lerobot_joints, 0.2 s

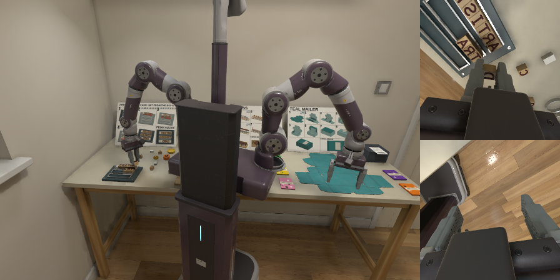R joints 75 -4 42 107 0 36 -75, 140 -476 147, 0 1 -100, 0 -100 -1, 94. L joints 104 20 26 112 0 22 -35, -21 501 79, 0 -1 -100, 93 -36 0, 21. Torso joints 684. Base. Camera -788 -321 674, 82 40 -41, 44 -90 1
{"right_j1.pos": 74.5, "right_j2.pos": -3.9, "right_j3.pos": 41.7, "right_j4.pos": 106.5, "right_j5.pos": 0.4, "right_j6.pos": 35.9, "right_j7.pos": -74.9, "right_grip.pos": 100, "left_j1.pos": 104.4, "left_j2.pos": 19.7, "left_j3.pos": 26.4, "left_j4.pos": 112.4, "left_j5.pos": -0.2, "left_j6.pos": 21.9, "left_j7.pos": -35.3, "left_grip.pos": 22, "t1.pos": 684.2, "forward.pos": 0.0, "left.pos": 0.0, "turn_left.pos": 0.0}

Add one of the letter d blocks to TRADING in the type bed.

{"right_j1.pos": 74.5, "right_j2.pos": -3.9, "right_j3.pos": 41.7, "right_j4.pos": 106.6, "right_j5.pos": 0.4, "right_j6.pos": 35.9, "right_j7.pos": -74.9, "right_grip.pos": 100, "left_j1.pos": 107.3, "left_j2.pos": 25.1, "left_j3.pos": 24.1, "left_j4.pos": 104.7, "left_j5.pos": -0.4, "left_j6.pos": 25.8, "left_j7.pos": -14.4, "left_grip.pos": 17, "t1.pos": 684.2, "forward.pos": 0.0, "left.pos": -0.1, "turn_left.pos": 0.0}
